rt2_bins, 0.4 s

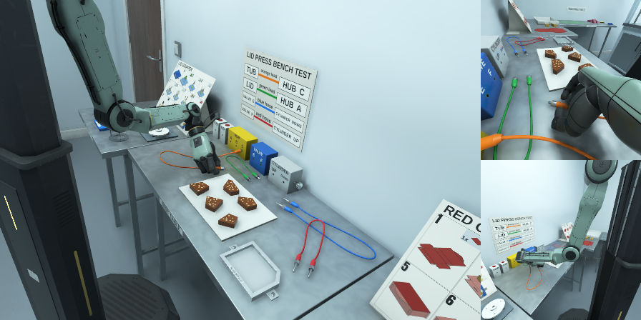R 444 -232 -1, 23 -46 -86, -90 -45 0, 11, tips 22 35 129, 23 78 131, 8 52 89, -13 49 79. Base. Camera -461 -766 641, 79 38 -49, 48 -88 8

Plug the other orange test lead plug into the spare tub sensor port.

0 128 128 126 128 128 128 246 128 132 128 129 124 128 128 128 128 128 128 128 128 128 128
